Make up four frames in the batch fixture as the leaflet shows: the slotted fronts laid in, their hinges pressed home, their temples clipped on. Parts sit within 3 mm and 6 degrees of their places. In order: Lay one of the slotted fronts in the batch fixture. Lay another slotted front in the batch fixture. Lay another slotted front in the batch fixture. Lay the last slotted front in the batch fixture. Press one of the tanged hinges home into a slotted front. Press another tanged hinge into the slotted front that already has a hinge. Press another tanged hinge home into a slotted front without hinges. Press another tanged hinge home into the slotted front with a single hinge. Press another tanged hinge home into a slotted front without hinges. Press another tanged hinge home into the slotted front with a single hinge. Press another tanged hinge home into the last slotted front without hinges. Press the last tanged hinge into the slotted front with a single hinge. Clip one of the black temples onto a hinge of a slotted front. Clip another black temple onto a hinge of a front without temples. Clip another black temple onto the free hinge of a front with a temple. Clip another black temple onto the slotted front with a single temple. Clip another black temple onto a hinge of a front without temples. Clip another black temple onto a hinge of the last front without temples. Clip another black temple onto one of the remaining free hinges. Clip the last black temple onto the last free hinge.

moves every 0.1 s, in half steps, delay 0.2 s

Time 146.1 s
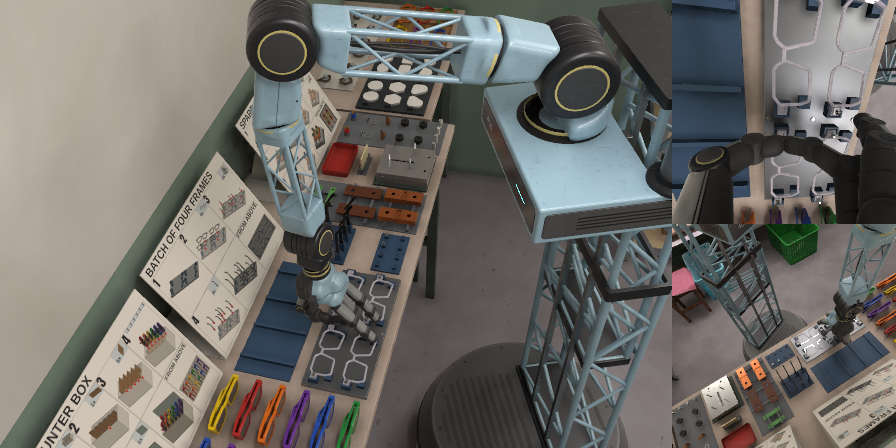C545 R474836507510599497596489473000t500488658i530599675m500508660r470608670e467651512

R501500502
R502500499
hold
R500500500
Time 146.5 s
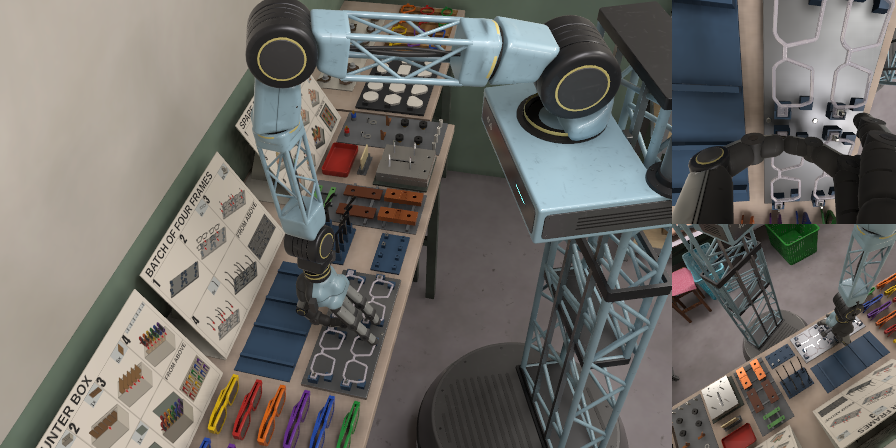C545 R474837507510599497596490473000t500488658i530599675m500508660r470608670e467653511

hold
hold
hold
hold
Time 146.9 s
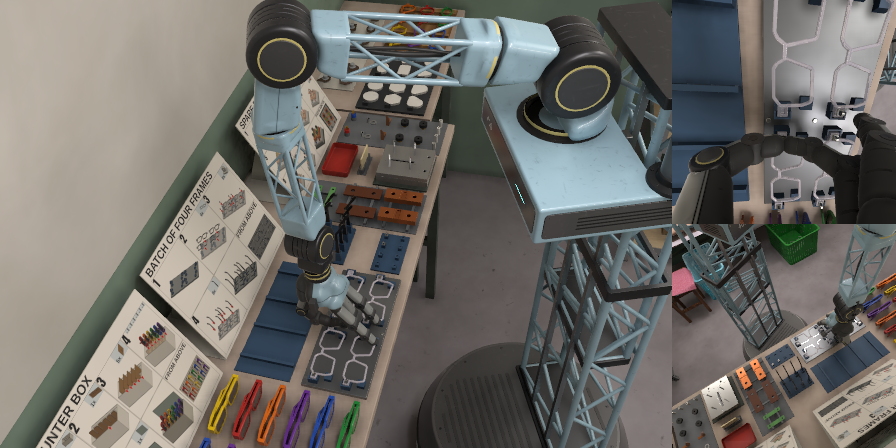C545 R474838507510599497596490473000t500488657i530599675m500508660r470608670e467653511

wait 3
R498500501
hold
R501500502
hold
hold
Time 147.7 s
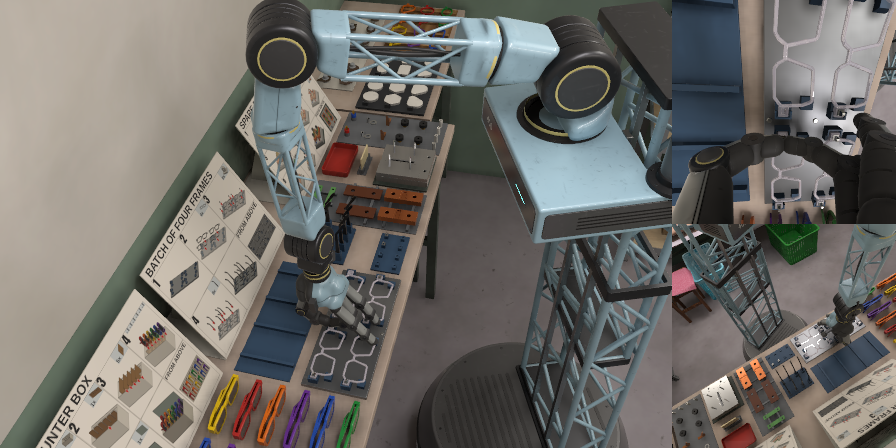C545 R474838507510599497596490473000t500488658i530599675m500508660r470608670e467653512

R500502500
hold
hold
R501502502
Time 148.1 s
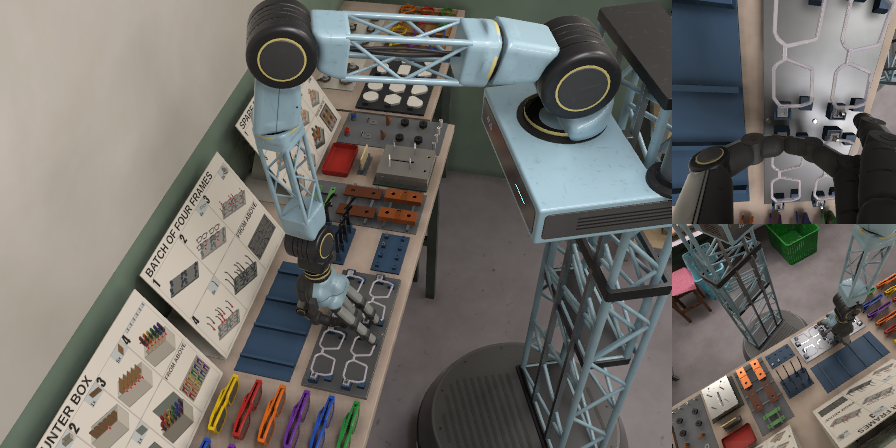C545 R474838508510599497596490473000t500488658i530599675m500508660r470608670e467653511

hold
R501502502
R500500500
hold
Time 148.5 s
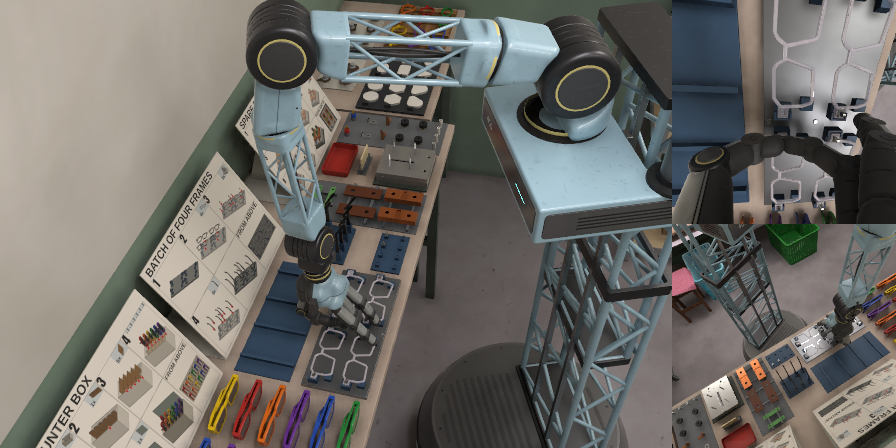C545 R474838508510599497596490473000t500488657i530599675m500508660r470608670e467653511

hold
hold
hold
hold
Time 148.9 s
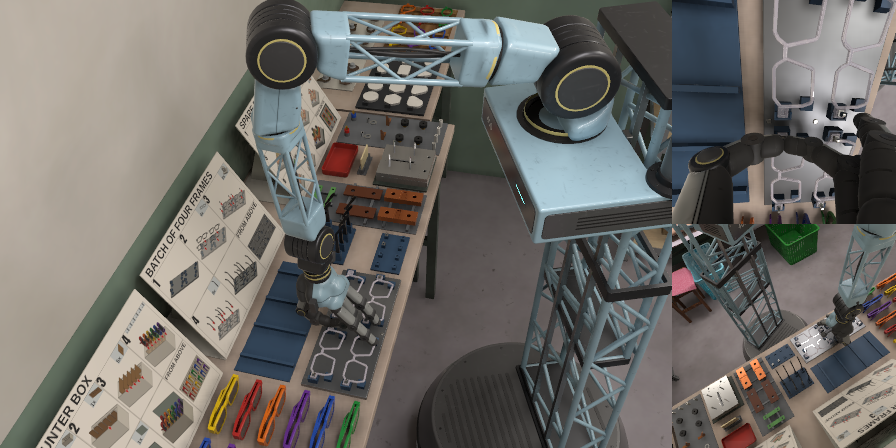C545 R474838508510599497596490473000t500488657i530599675m500508660r470608670e467653511

R501500502
hold
hold
hold
hold
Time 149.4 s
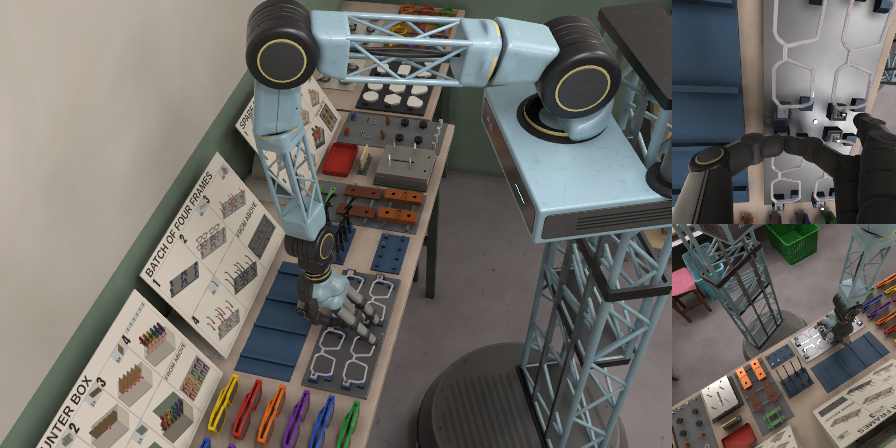C545 R474838508510599497596490473000t500488657i530599675m500508660r470608670e467653511

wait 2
R500502500
hold
R500502500
R500504500
hold
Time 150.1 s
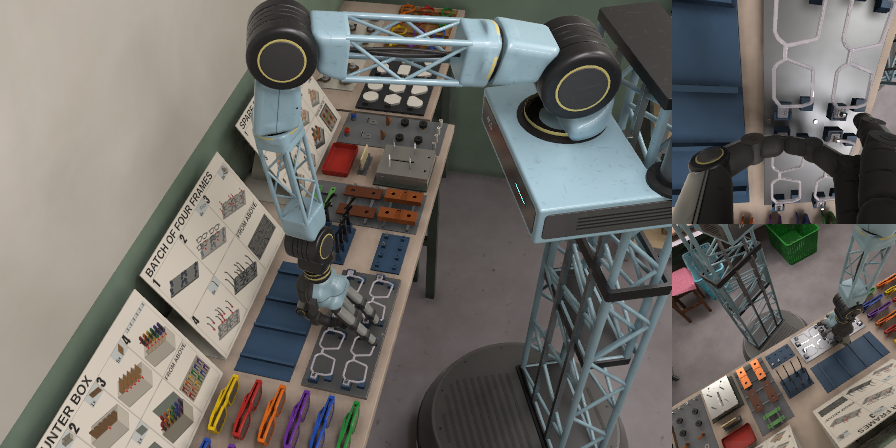C545 R474838508510599497596490473000t500488657i530599675m500508660r470608670e467653511

hold
R500504500
hold
hold
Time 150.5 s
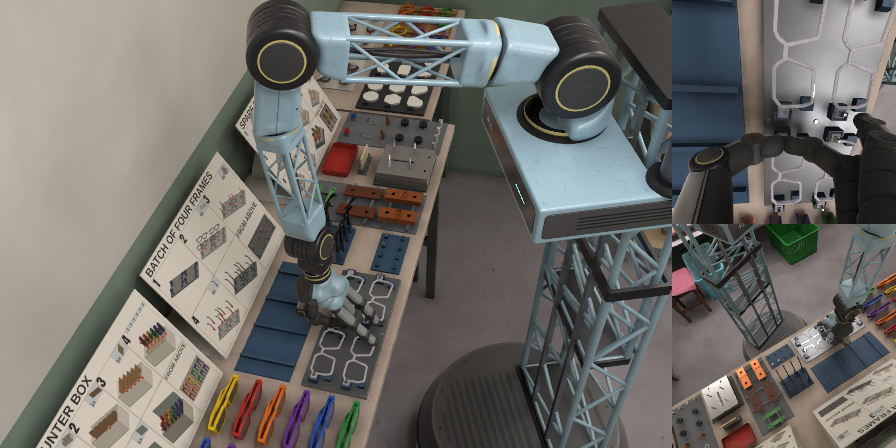C545 R474838507510599497596490473000t500488657i530599675m500508660r470608670e467654511

R500504500
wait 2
R501502502t500502499i500499500m500496498
R501500502t500501500i500499500m500499500
Rt500499500i500501500m500501500
Ri500501500
Rt500498500m500502500
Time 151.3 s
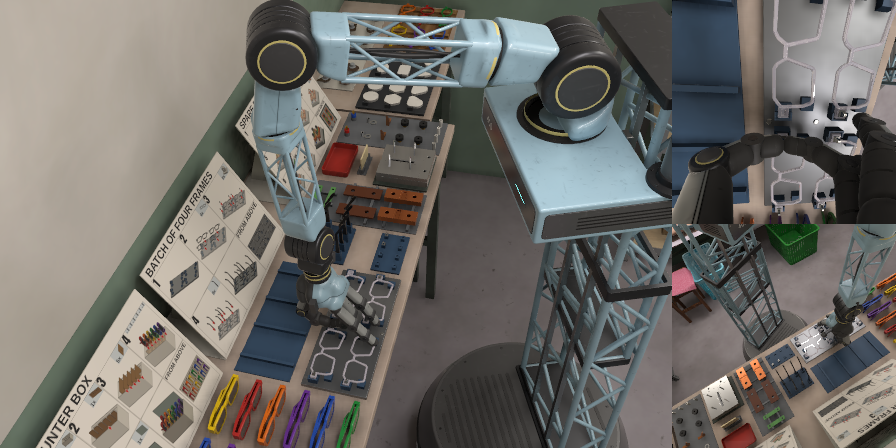C545 R474838508510599497596490473000t500488657i530597675m500508660r470608670e467654511

Rt500498500m500502500
Rt500495500i500511493m500506500r500507495
Rt500496500i500518488
R500498500i500519487
Ri500515489r500506495
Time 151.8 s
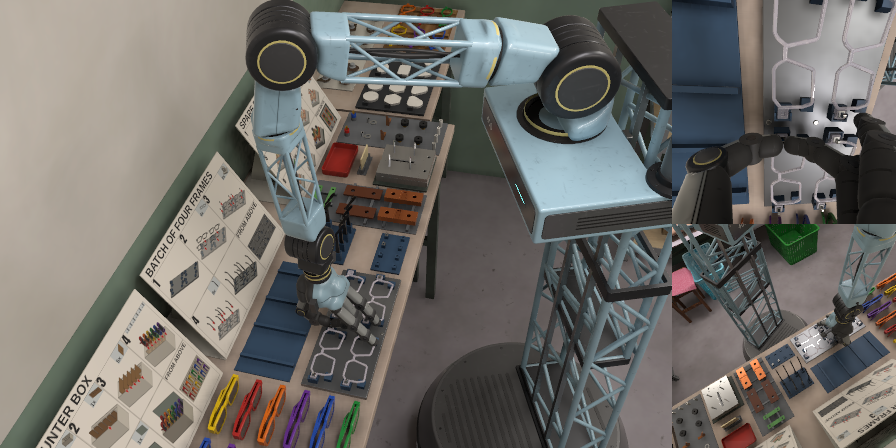C545 R474838508510599497596490473002t500486657i530600674m500511660r470609670e467654511

Ri500510492r500506495
Ri500507495
R500498500r500506495
Rt500500501
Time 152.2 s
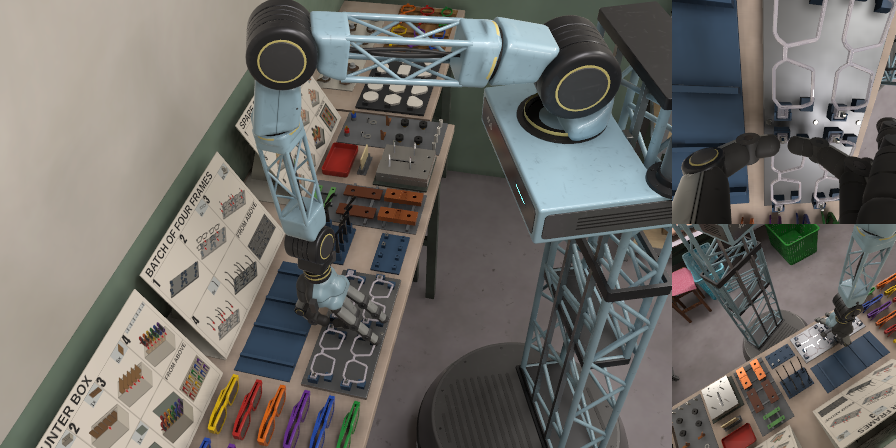C545 R474838508510599497596490473008t500483657i530620660m500515660r470615665e467653511

Rr500505496
Ri500501499r500505496
Ri500502498r500505496
R499496498r500504496
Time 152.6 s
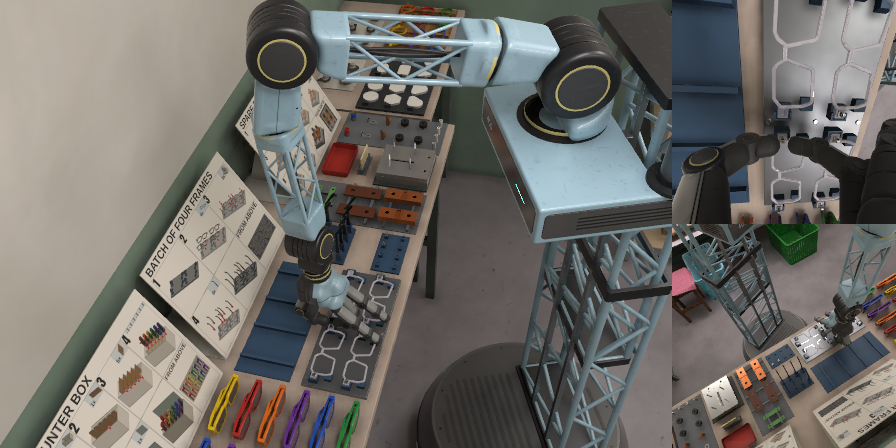C545 R474838508510599497596490473009t500483658i530623659m500515660r470619662e467653511

R499488498
R500478503
R505470509i500503497
R513474524
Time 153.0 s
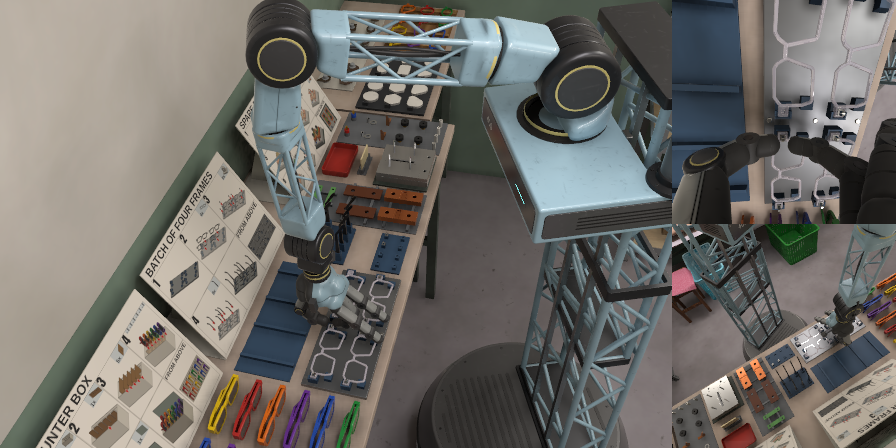C545 R474837507510599497596490473009t500483658i530623659m500515660r470623658e467652512

R521482543
R530492562
R535496573
R541500581
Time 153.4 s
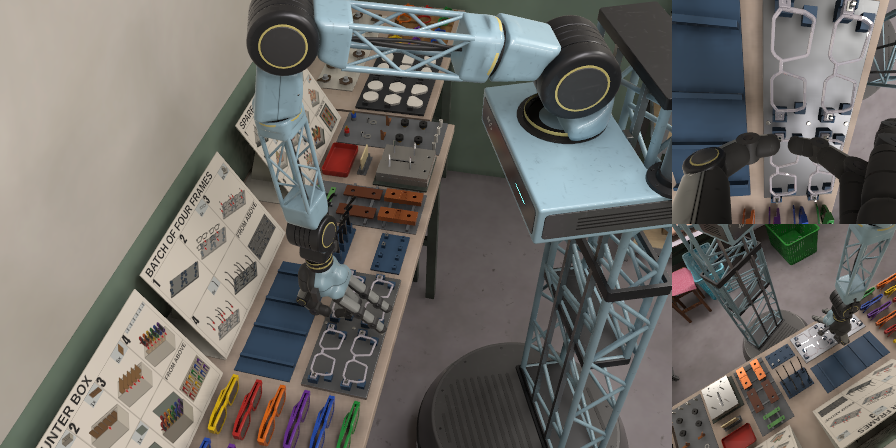C545 R476832512510599497596490473009t500483658i530623659m500515660r470624657e468647513

R545502588
R548504591
R548504588e496518535
R547502587e496518541
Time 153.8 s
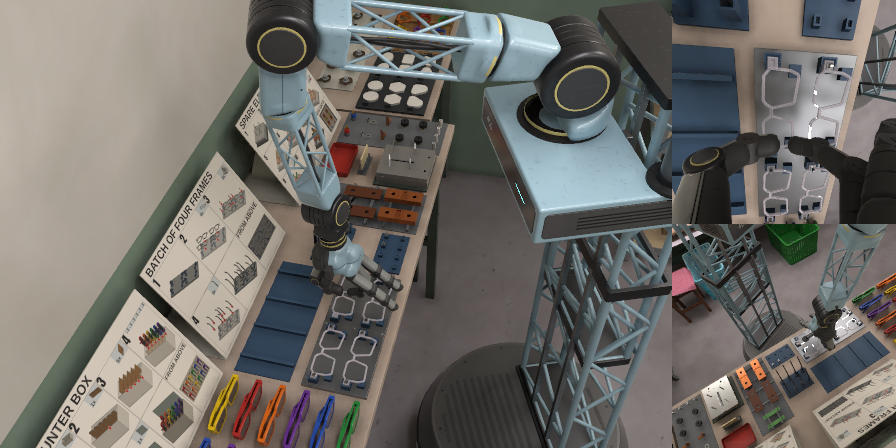C545 R484832528510599497596490473009t500483658i530622659m500515660r470624657e468648515

R545502588502502499500e496520544
R545502588e496522541
R545504585e497524542
R544502584500500500500e500522545
